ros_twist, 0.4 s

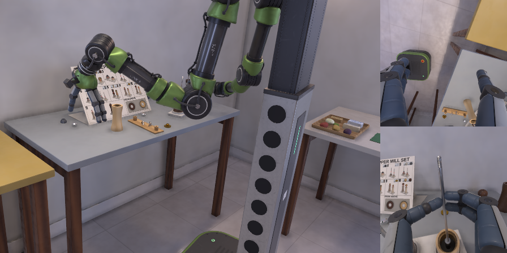R 592 -460 164, 100 0 -1, 0 -100 1, 2, tips 0 -10 129, 12 9 130, -12 9 131. L 438 448 230, 0 0 -100, 100 0 0, 126, tips 0 75 145, 12 -74 147, -12 -74 147. Base. Camera -392 1192 605, 46 -82 -35, -85 -52 9

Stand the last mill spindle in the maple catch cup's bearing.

right_twist: {linear: {x: -0.001, y: -0.001, z: -0.002}, angular: {x: 0.00, y: 0.00, z: 0.00}}
right_gripper: {position: 0.000}
right_thumb: {thumb_x: 0.000, thumb_y: -0.003, thumb_z: 0.001}
right_index: {index_x: 0.000, index_y: 0.003, index_z: 0.002}
right_middle: {middle_x: 0.000, middle_y: 0.000, middle_z: 0.000}
left_twist: {linear: {x: 0.000, y: 0.000, z: 0.000}, angular: {x: 0.00, y: 0.00, z: 0.00}}
left_gripper: {position: 0.126}
left_thumb: {thumb_x: 0.000, thumb_y: 0.000, thumb_z: 0.000}
left_index: {index_x: 0.000, index_y: 0.000, index_z: 0.000}
left_middle: {middle_x: 0.000, middle_y: 0.000, middle_z: 0.000}
cmd_vel: {linear: {x: 0.000, y: 0.000}, angular: {z: 0.000}}
